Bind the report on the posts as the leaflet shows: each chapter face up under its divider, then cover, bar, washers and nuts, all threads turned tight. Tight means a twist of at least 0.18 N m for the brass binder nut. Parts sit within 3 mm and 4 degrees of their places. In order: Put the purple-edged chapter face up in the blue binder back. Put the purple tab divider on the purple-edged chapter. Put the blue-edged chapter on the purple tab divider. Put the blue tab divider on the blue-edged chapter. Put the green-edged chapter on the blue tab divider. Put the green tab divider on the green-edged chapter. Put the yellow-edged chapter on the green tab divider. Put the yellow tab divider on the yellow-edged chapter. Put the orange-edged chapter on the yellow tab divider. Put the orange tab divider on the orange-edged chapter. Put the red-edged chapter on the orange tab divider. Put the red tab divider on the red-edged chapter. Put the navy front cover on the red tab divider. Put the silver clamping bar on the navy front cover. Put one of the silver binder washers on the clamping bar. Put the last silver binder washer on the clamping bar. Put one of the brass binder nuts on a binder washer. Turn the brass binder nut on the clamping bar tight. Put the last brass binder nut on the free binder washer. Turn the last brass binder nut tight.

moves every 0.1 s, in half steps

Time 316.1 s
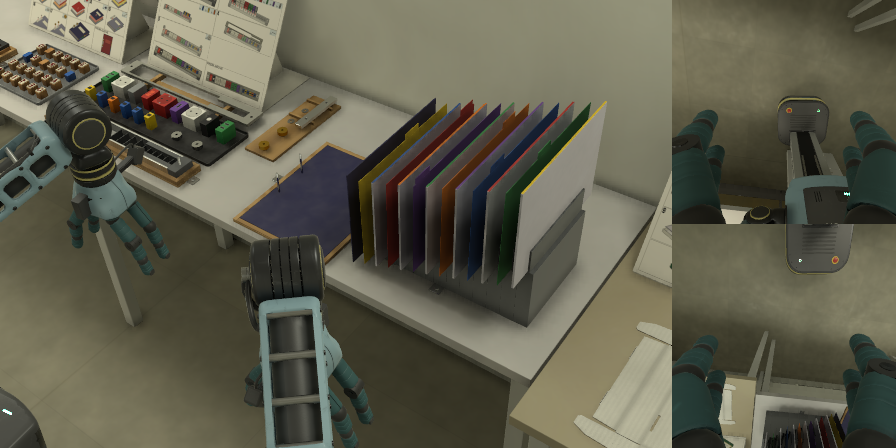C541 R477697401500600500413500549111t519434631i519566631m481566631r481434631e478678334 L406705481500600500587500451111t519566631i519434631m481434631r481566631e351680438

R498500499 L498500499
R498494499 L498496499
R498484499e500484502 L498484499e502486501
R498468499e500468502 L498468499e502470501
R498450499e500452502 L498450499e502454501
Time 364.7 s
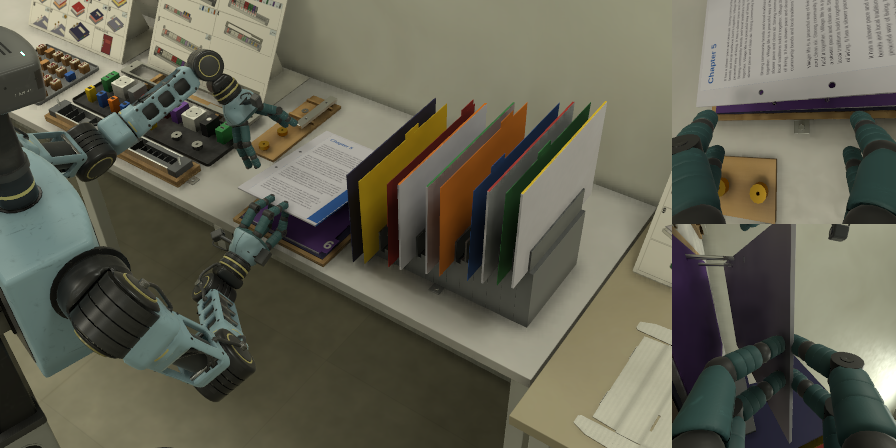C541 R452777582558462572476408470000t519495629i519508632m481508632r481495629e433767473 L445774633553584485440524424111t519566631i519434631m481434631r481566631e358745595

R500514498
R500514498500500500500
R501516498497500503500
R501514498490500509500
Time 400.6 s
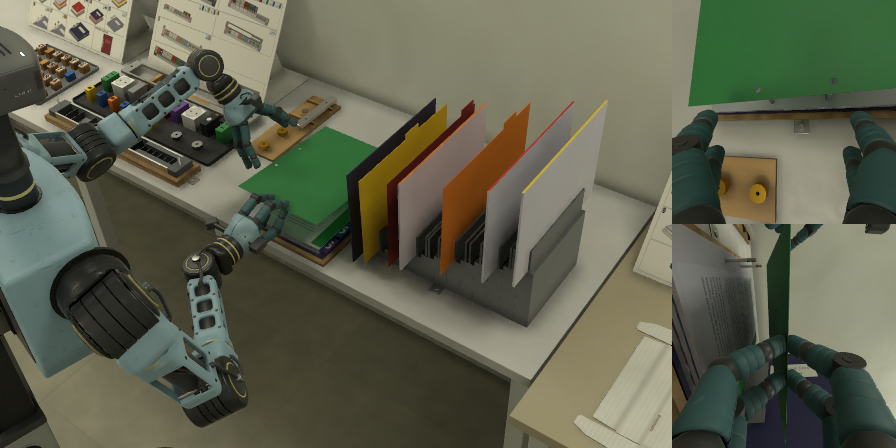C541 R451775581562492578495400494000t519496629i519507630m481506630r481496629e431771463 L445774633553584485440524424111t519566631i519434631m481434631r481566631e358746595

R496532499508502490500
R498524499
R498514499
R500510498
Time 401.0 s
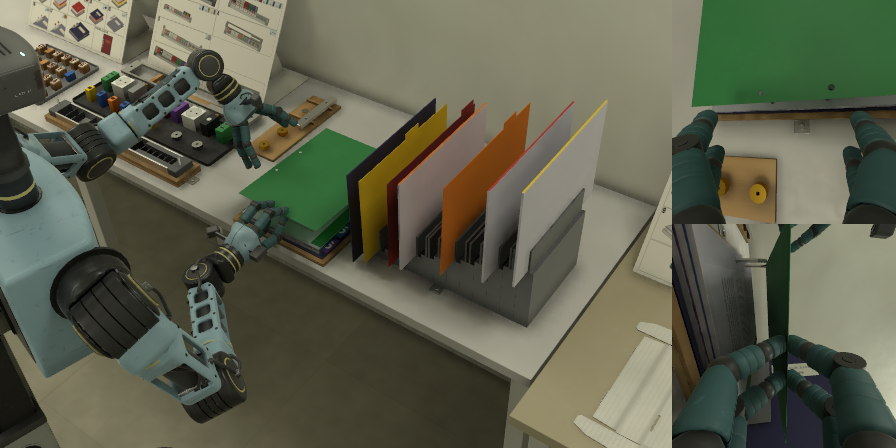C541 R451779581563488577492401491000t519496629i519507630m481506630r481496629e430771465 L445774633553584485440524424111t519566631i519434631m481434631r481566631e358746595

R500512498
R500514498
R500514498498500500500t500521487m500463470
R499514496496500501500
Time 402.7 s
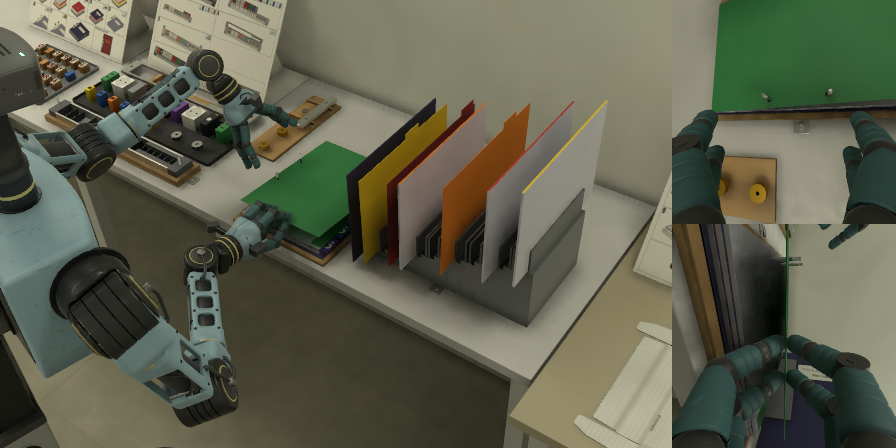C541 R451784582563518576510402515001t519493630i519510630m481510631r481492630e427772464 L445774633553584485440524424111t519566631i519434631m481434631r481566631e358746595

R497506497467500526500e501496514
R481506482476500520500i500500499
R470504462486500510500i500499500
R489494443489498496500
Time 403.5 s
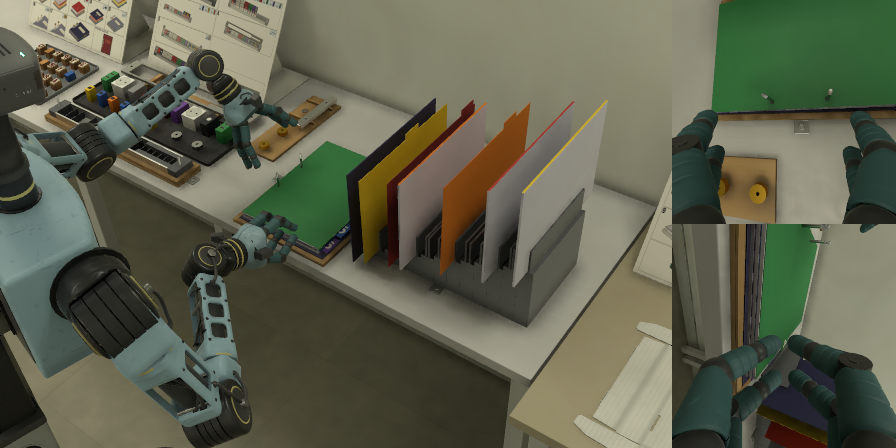C541 R457780566562531572505407536005t519490630i519511630m481512630r481490630e433772453 L445774633553584485440524424111t519566631i519434631m481434631r481566631e358746595

R617444405477492454500m500501501r500497501
R627440402474492451500
R631436403474492451500i500501500
R631436403474492451500
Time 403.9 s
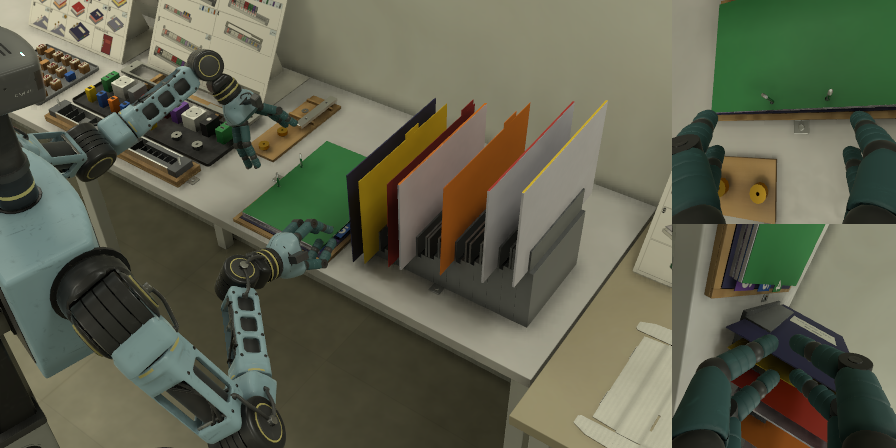C541 R477771551566525571479415549009t519488631i519513631m481513631r481488631e447763437 L445774633553584485440524424111t519566631i519434631m481434631r481566631e358746595

R633436403474492451500e573404401
R631436403474490449500
R631436403474490451500
R631436403474490451500
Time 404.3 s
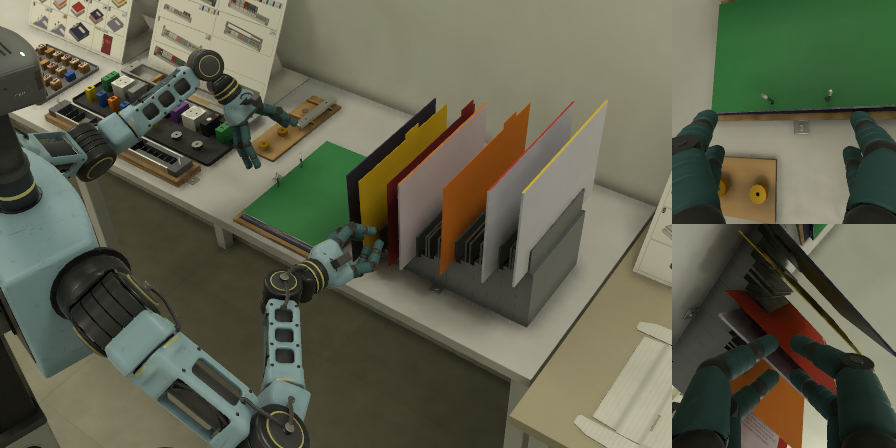C541 R499761535567517572454433558009t519488631i519513631m481513631r481488631e458747421 L445774633553584485440524424111t519566631i519434631m481434631r481566631e358745595

R629438402474492451500
R629438402474492451500
R629438404474492451500
R629436404474490451500
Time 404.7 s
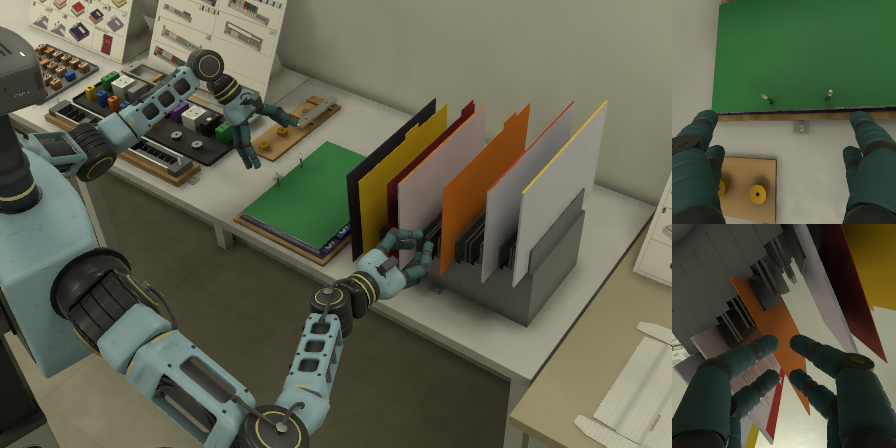C541 R520751519567509574436457563009t519487631i519513631m481513631r481488631e460731409 L445774633553584485440524424111t519566631i519434631m481434631r481566631e358745595

R626440407474490453500
R604450420479492462500e495462477
R580462438482496469500
R561470453488496476500
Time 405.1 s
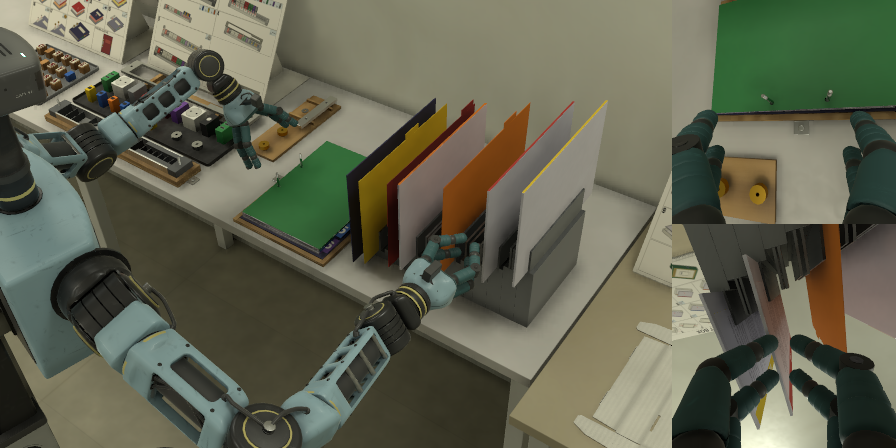C541 R537743507565504576426480564009t519487631i519513631m481513631r481488631e459723404 L446774633553584485440524424111t519566631i519434631m481434631r481566631e358746595

R552472459489496478500
R553476457489498480500
R562472450486498477500
R564472448486498477500
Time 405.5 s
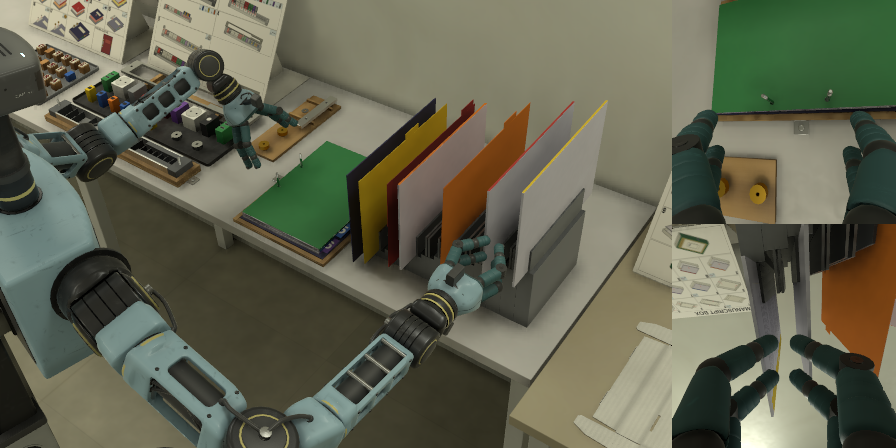C541 R547738500564501577423493563009t519487631i519513631m481513631r481488631e458725404 L446773633553584485440524424111t519566631i519434631m481434631r481566631e358746595

R548476460490496482500
hold
hold
hold
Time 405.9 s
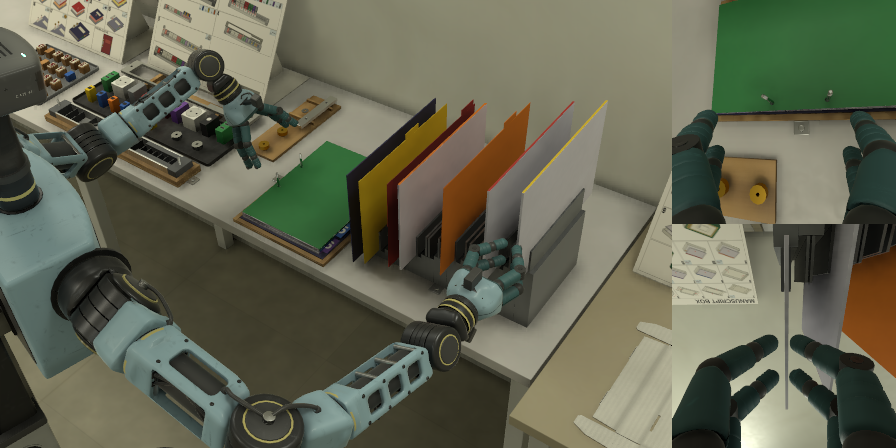C541 R552736496562500578422500562009t519487631i519513631m481513631r481488631e460719404 L446773633553584485440524424111t519566631i519434631m481434631r481566631e358746595

hold
R499498502
R505498511
R513498522
R519498530
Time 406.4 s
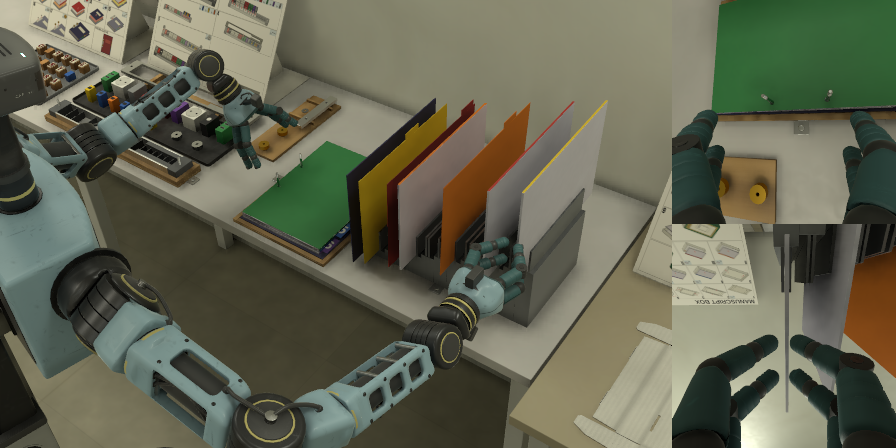C541 R553736498562500578422500562009t519487631i519513631m481513631r481488631e461720405 L446773633553584485440524424111t519566631i519434631m481434631r481566631e358746595

R523498536
R523498536
R522498532
R515496521
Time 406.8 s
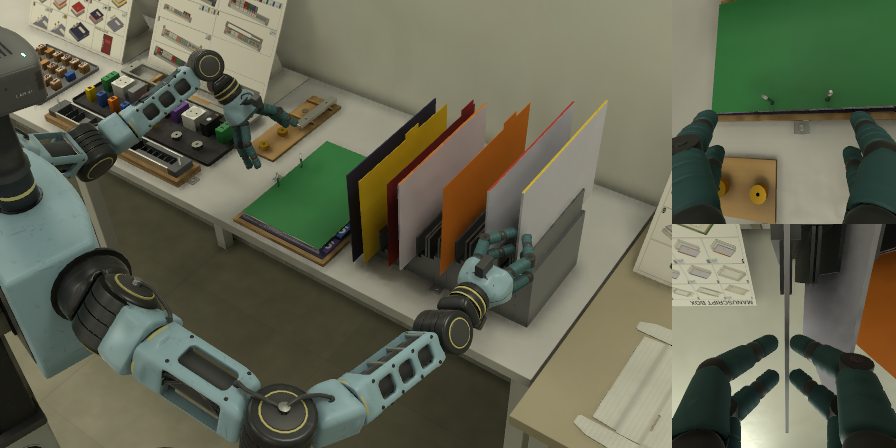C541 R557736503562500578422500562009t519487631i519513631m481513631r481488631e465723411 L446774633553584485440524424111t519566631i519434631m481434631r481566631e358746595

R507496511
hold
Rt500504500i500496500m500494499r500504500
hold
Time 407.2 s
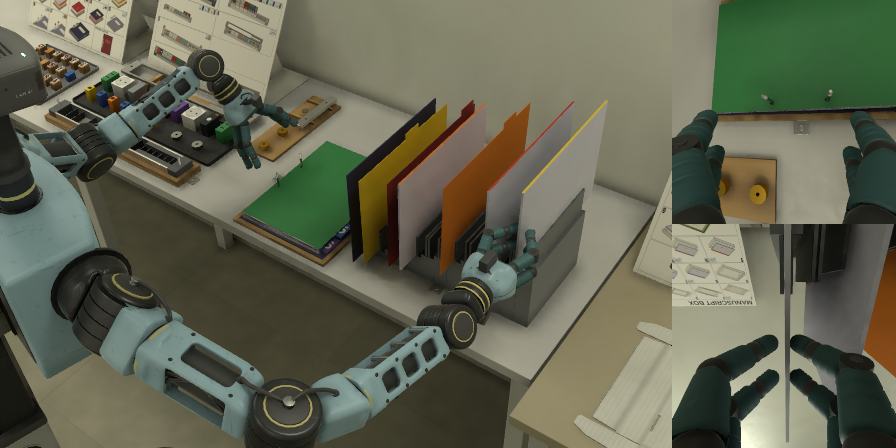C541 R558736505562500578422500562008t519488631i519513631m481512631r481488631e466723413 L446773633553584485440524424111t519566631i519434631m481434631r481566631e358746595

Rt500504500i500496500r500504500
Rt500504500i500498500m500501500r500504500
Rt500504500i500501500m500501500r500504500
Rt499500500i500499500m500498500r500501500
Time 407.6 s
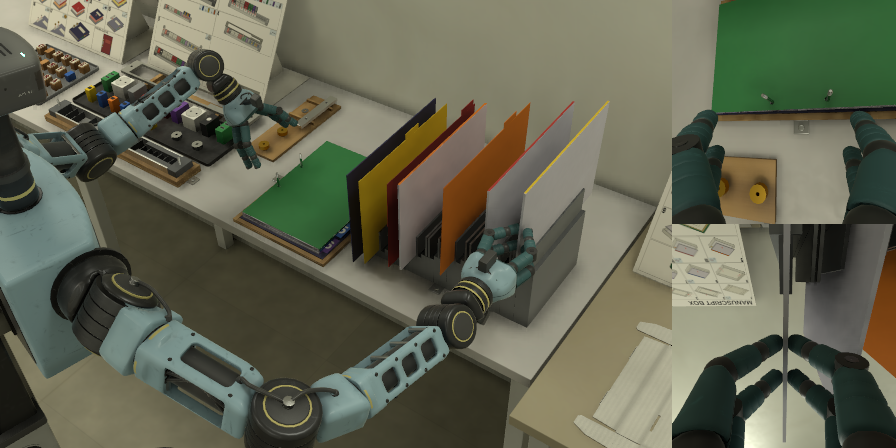C541 R558736505562500578422500562002t519493631i519511631m481511631r481492631e466723413 L446774633553584485440524424111t519566631i519434631m481434631r481566631e358746595

Rt500508496i500483492m500482492r500514493
Rt500518489i500468480m500468480r500527482
Rt500524484i500461471m500461470r500536472
Ri500463472m500463471
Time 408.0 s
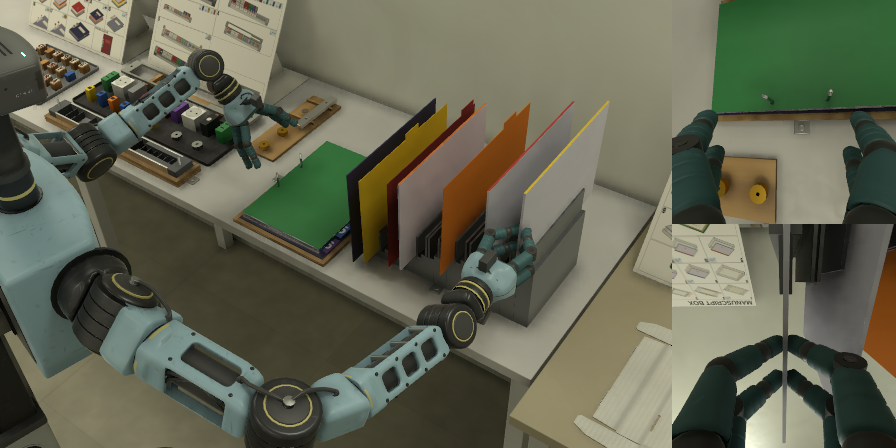C541 R558736505562500578422500562000t518495630i519508630m481507630r481494630e466723413 L446774633553584485440524424111t519566631i519434631m481434631r481566631e358746595

hold
R496490499e505492503
R496470499e503478497
R498442499503500497500e503472495
R495416497510500491500e501480494
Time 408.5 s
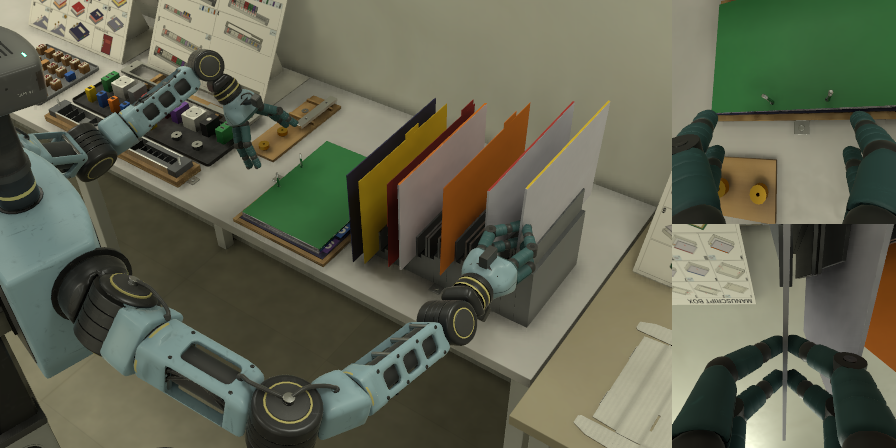C541 R558733505562500578422500562000t518495629i519508630m481507631r481494630e466720412 L446774633553584485440524424111t519566631i519434631m481434631r481566631e358746595

R495394497519500485500e499490496
R496378499526500480500
R496366501531500474500
R498360500533500474500
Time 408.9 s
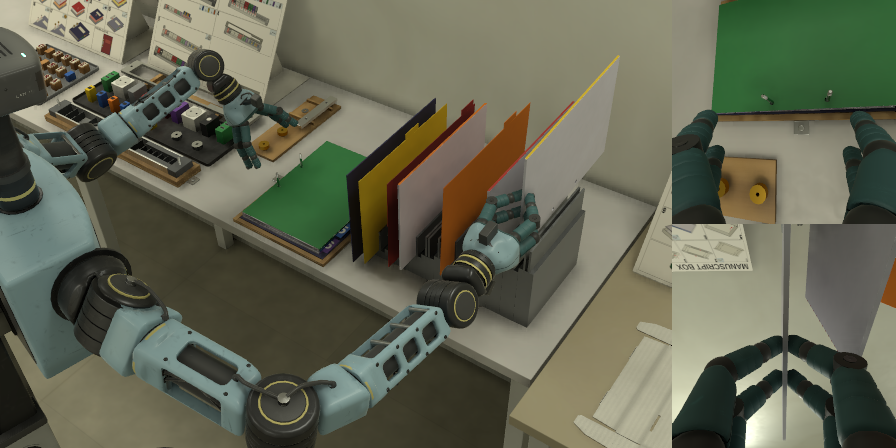C541 R558714505562486577422500562000t518495629i519508630m481507630r481494630e466719411 L446773633553584485440524424111t519566631i519434631m481434631r481566631e358746595

R498358500535500473500
R496356501535500473500
R484368510536500477500
R458402530536496487500e508544535
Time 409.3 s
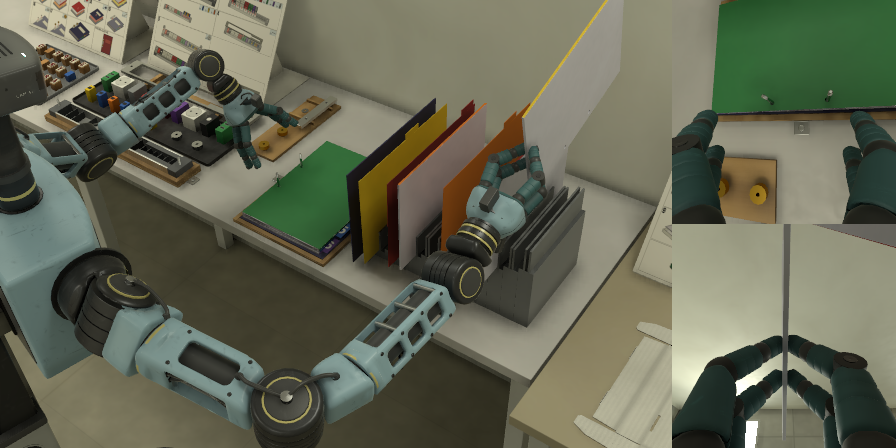C541 R558691505558464573422499562000t518495629i519508630m481507630r481494630e468719415 L446774633553584485440524424111t519566631i519434631m481434631r481566631e358746595

R430448551535490502500e499576539
R409496567532486515500e483618551
R399528569528484522500e469634559
R398540565524484523500e471594535
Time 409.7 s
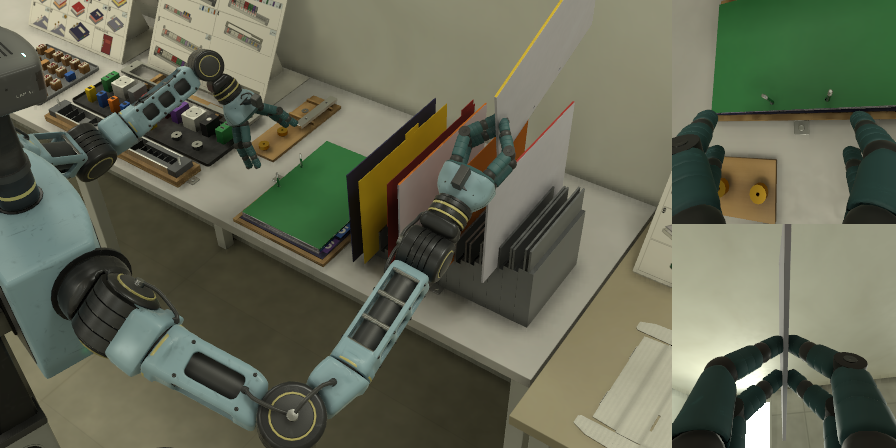C541 R546687515556455569418484556000t518495629i519508630m481507630r481494630e466735422 L446774633553584485440524424111t519566631i519434631m481434631r481566631e357746595

R400544563522484524500t500522486i500464473
R397544567522484526500
R394548574523484527500
R391552579523482527500
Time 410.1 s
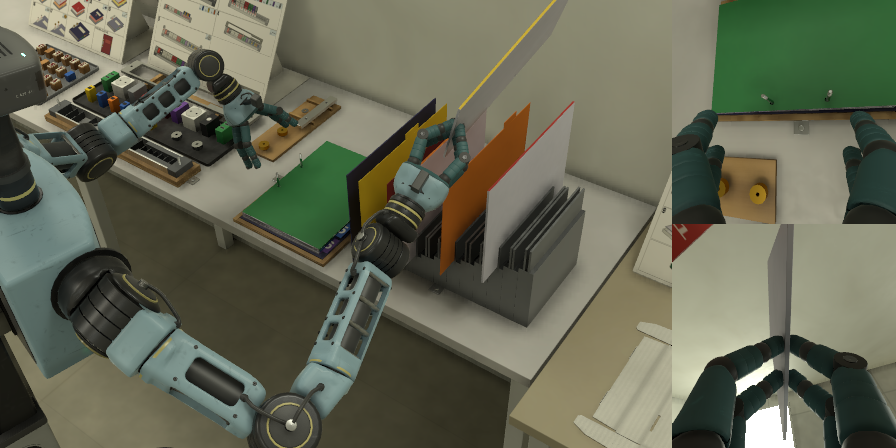C541 R530695526557454569418466545000t518495629i519508630m481507631r481494630e464740423 L446773633553584485440524424111t519566631i519434631m481434631r481566631e358746595

R392554581523482527500
R391554579523480527500
R391552577523480529500t500520488i500463472m500462470
R391552577523480529500
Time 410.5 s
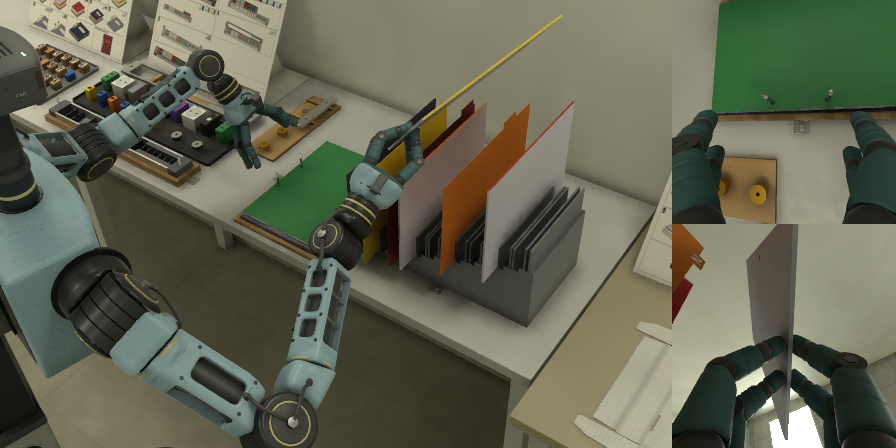C541 R513705539558456569421447532000t518496628i519509631m481508631r481495629e460750430 L446774633553584485440524424111t519566631i519434631m481434631r481566631e358746595

R391552577523480527500
R391554579523482527500i500462470m500461469r500533475
R391554579523480527500e437562574
R391552577523480527500e435554573
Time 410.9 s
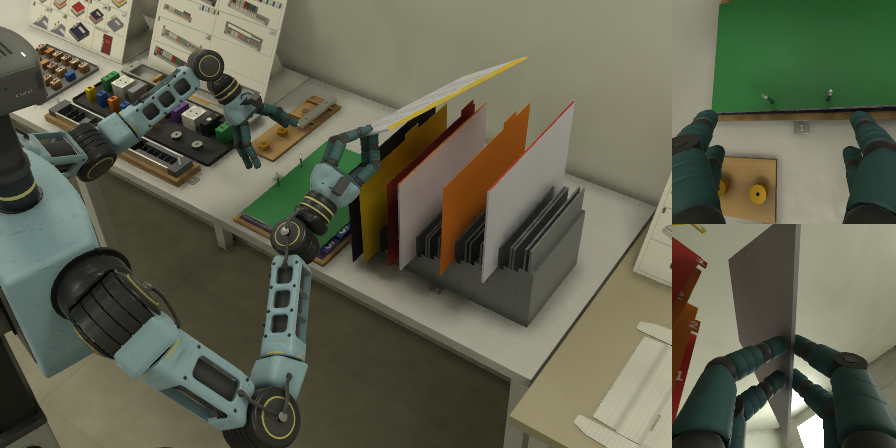C541 R496714552558457569429431516000t518496628i519509631m481509632r481495629e451761442 L446774633553584485440524424111t519566631i519434631m481434631r481566631e358746595

R393552577523480527500e434546571
R392554575523482527500t501518490m500461468r500532476e432540569
R393554577523482527500e434532569
R392556575523480529500e437522566
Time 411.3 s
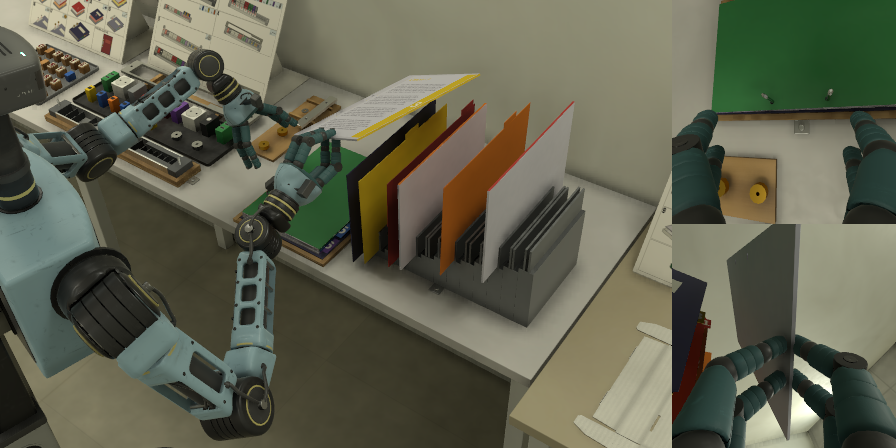C541 R479723565558458569441419500000t519496628i519509631m481509632r481495629e440768453 L445774633553584485440524424111t519566631i519434631m481434631r481566631e358746595

R394558574523480527500e445514562
R399568567523480527500e453508554
R406582561520482526500e462504548
R420600545518482525500e473502535
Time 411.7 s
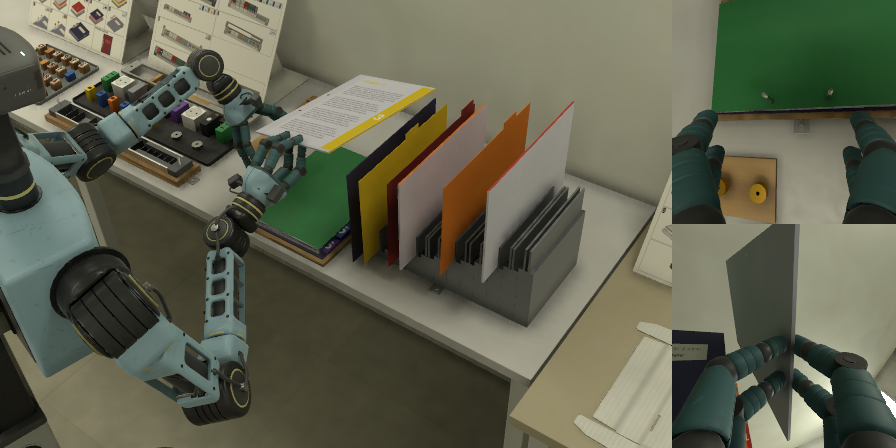C541 R462735577558458570456412484000t519496628i519509631m481509632r481495629e431771463 L445774633553584485440524424111t519566631i519434631m481434631r481566631e358745595

R437614531517484521500e484500526
R454626515515486519500e492498518
R466630504514490515500
R477620497511492512500i500461469m500460467r500531477
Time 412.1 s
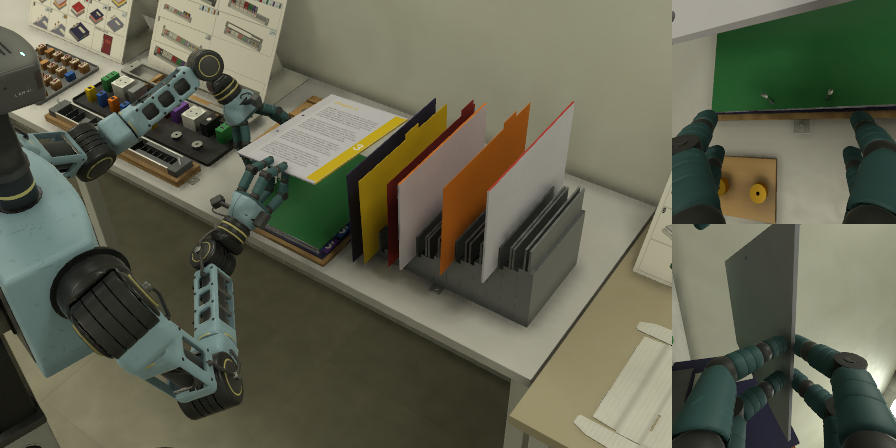C541 R453755582557459571468409473000t519496628i519509631m481509632r481496629e429771466 L445774633553584485440524424111t519566631i519434631m481434631r481566631e358746595

R485606497509494510500
R493588496506494507500t500517491
R497572497503496505500
R499546496
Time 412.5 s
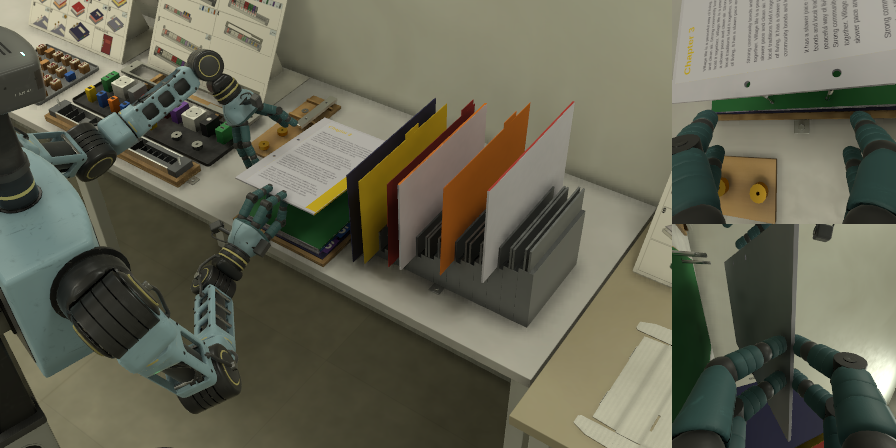C541 R452771581557459571474409469000t519496628i519509631m481509632r481496629e428770469 L445774633553584485440524424111t519566631i519434631m481434631r481566631e358746595

hold
R500506498
R500500498502500500500i500461468m500460466r500531478
hold
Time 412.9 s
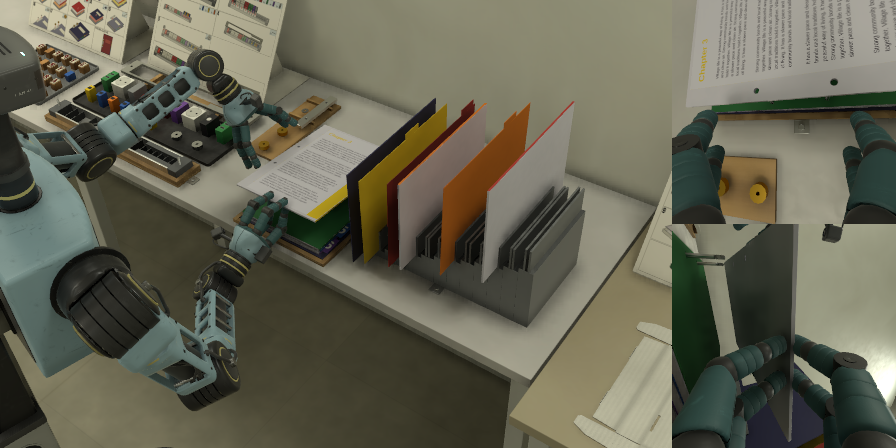C541 R452774581557460572474408469000t519496628i519509631m481509632r481495629e427770470 L445774633553584485440524424111t519566631i519434631m481434631r481566631e358746595

hold
hold
R499500496500500500500
R501504496496500501500
R501506496t500517492m500460465r500530479
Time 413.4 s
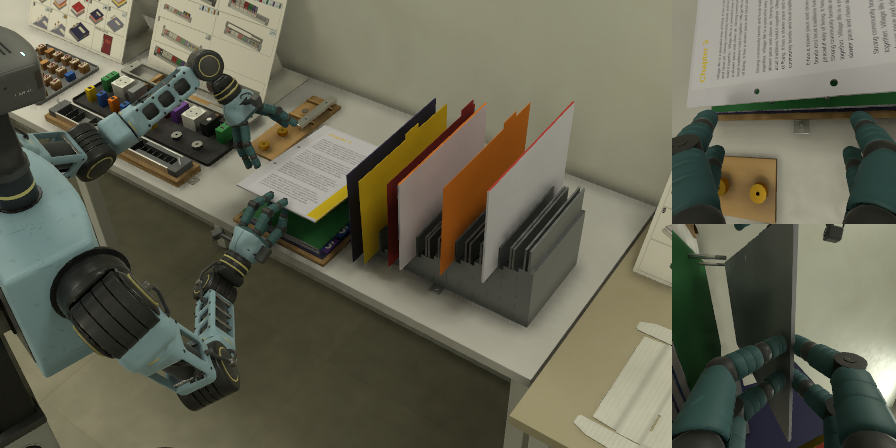C541 R452775581557461572475408470000t519496628i519509631m481509632r481495629e427770470 L445774633553584485440524424111t519566631i519434631m481434631r481566631e358746595

R501508496
R500508498
R500510498
R500512498500500502500
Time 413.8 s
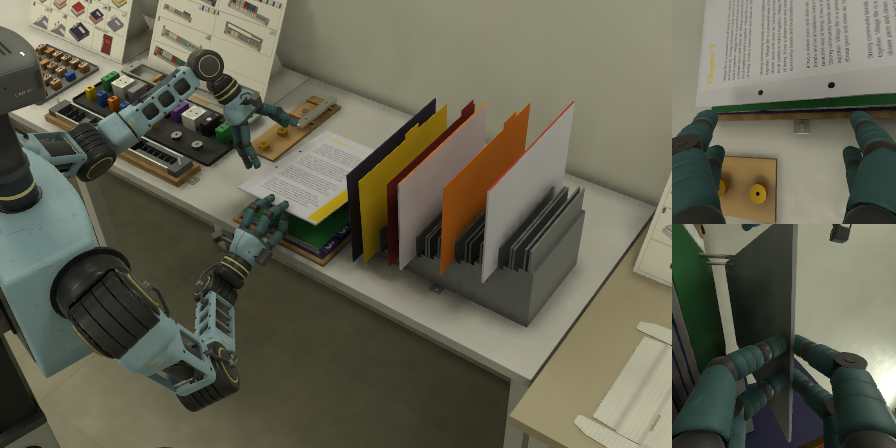C541 R452776581558462572475408471000t519496629i519509631m481509632r481495629e427770470 L445774633553584485440524424111t519566631i519434631m481434631r481566631e358746595

R500514498497500503500
R499516496492500508500t500517491i500461467m500460464r500530480
R499514496488500509500
R499510496490500509500
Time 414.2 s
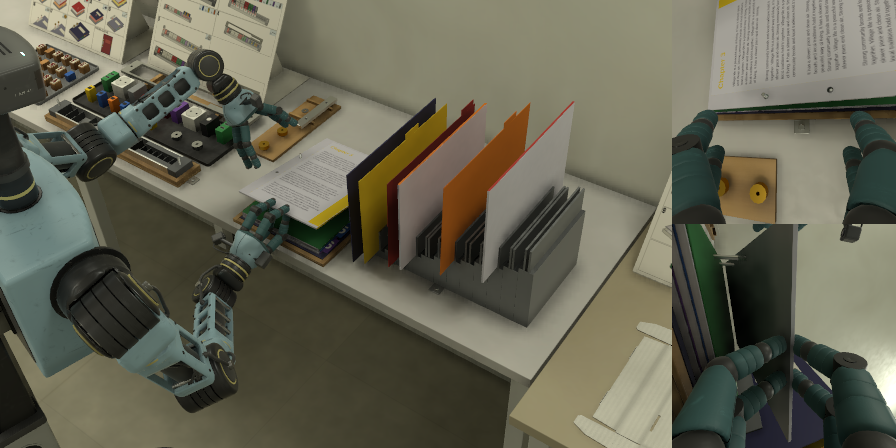C541 R452779582559467574479405475000t519496629i519509631m481509631r481495629e426770469 L445774633553584485440524424111t519566631i519434631m481434631r481566631e358746595

hold
Rt500516492i500460466
hold
hold
R499498496490502509500t500508496i500476486m500476485r500516491
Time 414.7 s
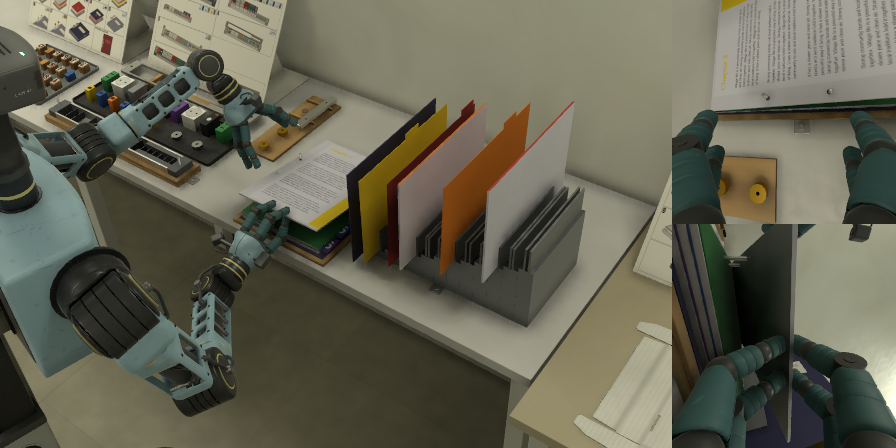C541 R452780582560471575481404478000t518495629i519509631m481508631r481495629e426771468 L445774633553584485440524424111t519566631i519434631m481434631r481566631e358745595

R499498494477502518500t500501500i500501500m500501500r500501500
R499498494469502526500t500498500i500502500m500502500r500498500
R499498496465500527500t500497500i500503500m500503500r500497500
R500500498466500529500
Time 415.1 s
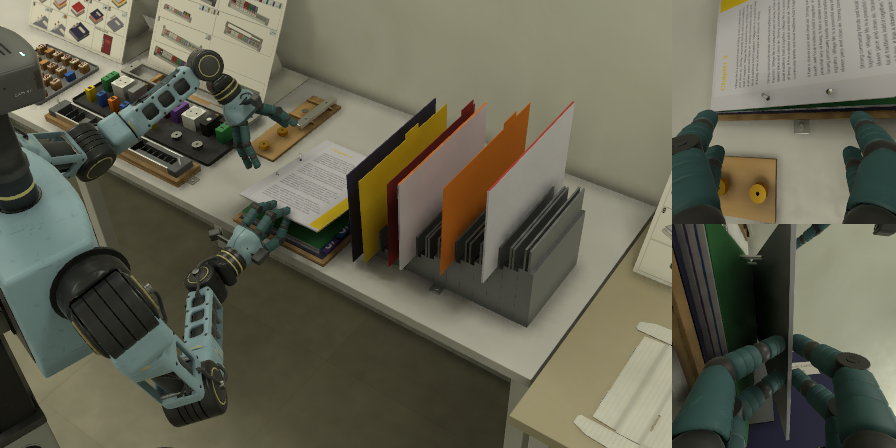C541 R452781581563490577493401493002t518493629i519512632m481512632r481493630e422773463 L445774633553584485440524424111t519566631i519434631m481434631r481566631e358745595

R500502498466500529500
R502506500466500529500t500499500
R502508500466500529500
R500510502465500527500
